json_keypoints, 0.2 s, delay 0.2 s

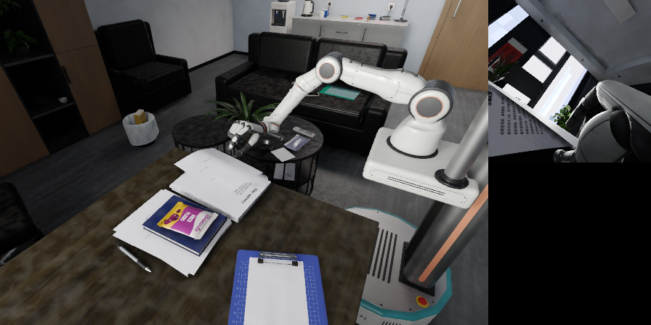R 698 237 777, 16 87 -47, 11 45 88, 26, tips 22 33 177, 21 100 178, 9 62 106, -14 57 94, -30 56 85. Camera 173 1021 1416, 42 -68 -60, -86 -51 -1
{"arm": {"points": [679.0, 132.7, 833.2, 695.4, 226.7, 756.8, 700.6, 247.6, 797.7], "thumb": [21.5, 33.3, 177.0], "index": [21.5, 99.6, 178.4], "middle": [8.9, 62.0, 105.9], "ring": [-14.0, 57.0, 94.0], "little": [-30.4, 55.6, 85.0]}}

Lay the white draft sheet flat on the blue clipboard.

{"arm": {"points": [682.5, 140.3, 828.3, 698.9, 234.3, 752.0, 704.1, 255.2, 792.7], "thumb": [21.6, 32.5, 176.4], "index": [21.9, 99.4, 177.8], "middle": [8.8, 62.0, 106.0], "ring": [-14.3, 56.7, 94.2], "little": [-29.9, 55.6, 85.5]}}
